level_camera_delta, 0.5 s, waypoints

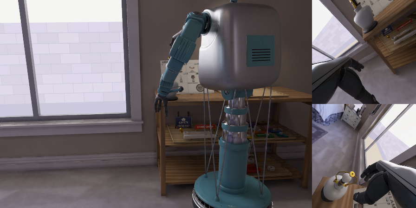R 152 3 1748, -1 100 0, -92 -1 38, 46, tips 15 16 125, 24 77 126, 6 77 125. L 27 357 1363, 0 100 0, 40 0 -92, 96, tips 15 12 123, 21 -106 124, 4 -106 125. Base. Camera 1097, 0 22 98, 100 2 0

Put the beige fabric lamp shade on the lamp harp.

R702544538499553499501t500500500i500500500 L500500500 B500500500
